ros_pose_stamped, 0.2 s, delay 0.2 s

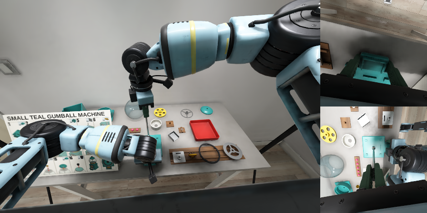R 415 26 272, 0 0 -100, -98 -21 0, 7. L 328 28 16, 17 0 -99, 1 100 0, 64. Base. Camera 113 -7 577, 74 -6 -67, -8 -100 0
right_pose: {position: {x: 0.4153, y: 0.0260, z: 0.2717}, orientation: {x: -0.776, y: 0.630, z: 0.000, w: 0.001}}
right_gripper: {position: 0.0073}
left_pose: {position: {x: 0.3285, y: 0.0276, z: 0.0156}, orientation: {x: 0.007, y: 0.996, z: 0.000, w: 0.087}}
left_gripper: {position: 0.0639}
base: {forward: 0.0000, left: 0.0000, turn_left: 0.000}

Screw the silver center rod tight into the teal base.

right_pose: {position: {x: 0.4144, y: 0.0271, z: 0.2697}, orientation: {x: -0.777, y: 0.629, z: 0.000, w: 0.001}}
right_gripper: {position: 0.0243}
left_pose: {position: {x: 0.3285, y: 0.0276, z: 0.0156}, orientation: {x: 0.008, y: 0.996, z: -0.001, w: 0.087}}
left_gripper: {position: 0.0500}
base: {forward: 0.0001, left: 0.0000, turn_left: 0.000}
